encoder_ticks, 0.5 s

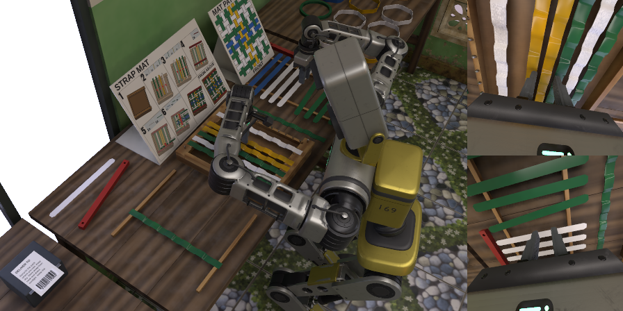R joints 95 102 -77 120 -81 106 -145, 274 -442 88, 0 0 -100, 26 97 0, 25. L joints 99 -2 -91 81 99 -90 69, 395 -95 56, 0 0 -100, 26 97 0, 33. Torso joints 237. Base. Camera 83 900 1206, 21 -62 -76, -95 -32 0
3131,3205,1176,3418,1124,3259,396,25,3179,2021,1018,2971,3178,1019,2829,33,237,0,0,2048

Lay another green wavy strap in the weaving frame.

3131,3205,1177,3419,1124,3259,396,25,3192,2022,1031,2969,3189,1004,2828,24,237,0,0,2048
